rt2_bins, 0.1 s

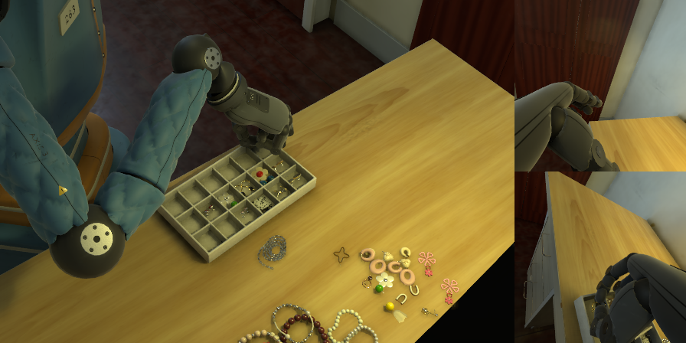R 478 -110 26, 0 0 -100, 100 9 0, 0, tips 17 35 108, 24 53 109, 6 45 65, -13 42 58. L 523 138 275, 57 -53 -63, -70 -72 -2, 96, tips 17 13 122, 29 -106 124, 6 -107 125, -18 -107 121. Camera 530 -858 866, -5 63 -77, 99 13 4

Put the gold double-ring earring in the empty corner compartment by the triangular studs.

0 128 128 128 128 128 128 255 128 125 129 128 131 129 128 128 130 128 128 130 128 128 128 128 128 128 0 128 128 128 128 128 128 128 128 128 128 128 128
